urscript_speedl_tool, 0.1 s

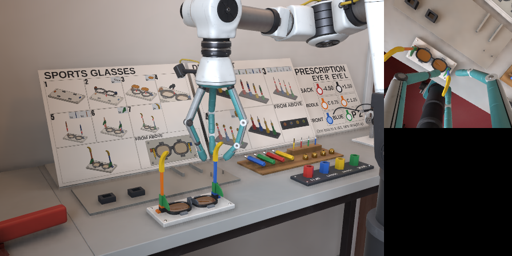R 47 257 805, 0 100 1, 83 -1 56, 40, tips 0 -26 199, 23 13 199, -23 14 199. Camera 369, 0 24 97, 100 0 0

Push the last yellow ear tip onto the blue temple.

speedl(in_tool([-0.031, 0.028, -0.164, 0.00, 0.00, 0.00]), a=5)
rq_move(197)
set_thumb([0.000, 0.000, 0.000])
set_index([0.000, 0.000, 0.000])
set_middle([0.000, 0.000, 0.000])
